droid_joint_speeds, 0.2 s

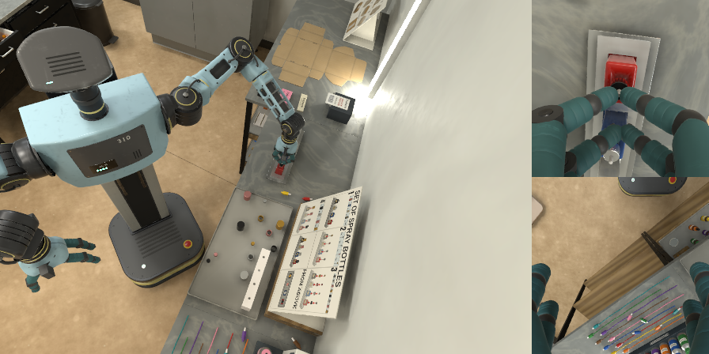R joints -19 131 45 121 132 -85 -38, 355 -205 399, 0 0 -100, 0 100 0, 112, tips 19 -66 131, 19 66 131, -19 66 131, -19 -66 131. L joints 80 123 -111 107 -93 60 -151, 189 581 95, 2 0 -100, -69 -72 -1, 0, tips 18 7 129, 19 -9 129, -19 -5 129, -19 7 129. Torso joints 725. Base. Camera 711 15 1198, -37 35 -86, 51 85 13

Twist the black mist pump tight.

[0.00, 0.00, 0.00, 0.00, 0.00, 0.00, 0.00, 0.00, 0.000, 0.000, 0.000, 0.000, 0.000, 0.000, 0.000, 0.000, 0.000, 0.000, 0.000, 0.000, -0.06, -0.03, 0.03, -0.01, 0.02, -0.03, -0.33, 1.00, 0.000, 0.000, 0.000, 0.000, 0.000, 0.000, 0.000, 0.000, 0.000, 0.000, 0.000, 0.000, 0.000, 0.000, 0.000, 0.00]
